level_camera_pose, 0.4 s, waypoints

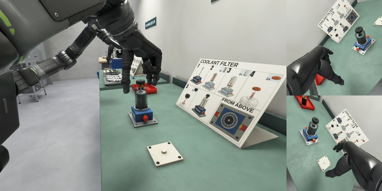R -10 94 378, 0 100 0, 68 0 73, 83, tips 15 -3 125, 24 96 126, 6 96 125, -10 40 66, -21 39 60. L -142 74 817, 0 100 0, -100 0 6, 71, tips 15 12 123, 15 -104 124, 6 -44 74, -10 -40 66, -21 -39 59. Camera 1183, -1 32 95, 100 3 0
R497524345500600500568500573083t500500500i500500500m500500500r500500500l500500500 L464518454500600500400500506071t500500500i500500500m500500500r500500500l500500500

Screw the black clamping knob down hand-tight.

done
